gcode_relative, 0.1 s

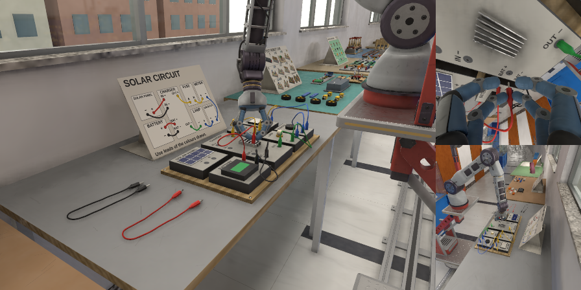R 555 92 95, -25 38 -89, -88 -47 4, 22, tips 18 -20 130, 18 18 128, -18 14 146, -18 -9 143. Base. Camera 132 953 451, 50 -78 -37, -84 -54 -1

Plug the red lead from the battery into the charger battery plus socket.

G91 G1 X0.2 Y0.5 Z-4.3 A0.1 B0.1 C-0.2 S22.1
